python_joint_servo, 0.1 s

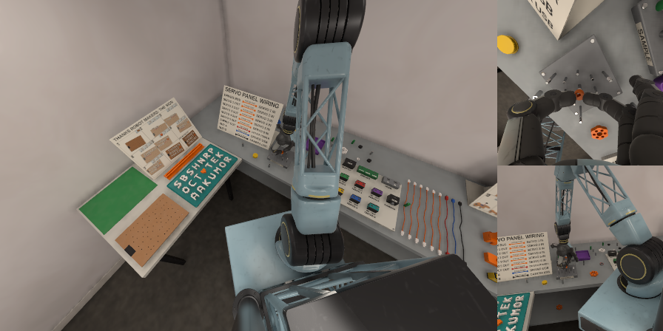R joints 10 37 -9 120 14 24 51, 588 -173 65, 1 0 -100, 14 -99 0, 10, tips 0 -19 158, 30 95 176, 0 14 160, -30 100 174. Torso joints 502. Base. Camera 10 186 871, 54 -13 -83, -24 -97 0
arm.servo_j([0.180, 0.641, -0.164, 2.097, 0.248, 0.414, 0.892])
arm.gripper.move(0.010)
arm.move_thumb(0.000, -0.019, 0.158)
arm.move_index(0.030, 0.095, 0.176)
arm.move_middle(0.000, 0.014, 0.160)
arm.move_ring(-0.030, 0.100, 0.174)
torso.move(0.502)
base.move(0.000, 0.000, 0.000)

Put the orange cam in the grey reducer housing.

arm.servo_j([0.192, 0.662, -0.155, 2.097, 0.255, 0.391, 0.882])
arm.gripper.move(0.000)
arm.move_thumb(0.000, -0.012, 0.155)
arm.move_middle(0.000, 0.004, 0.155)
arm.move_ring(-0.030, 0.101, 0.174)
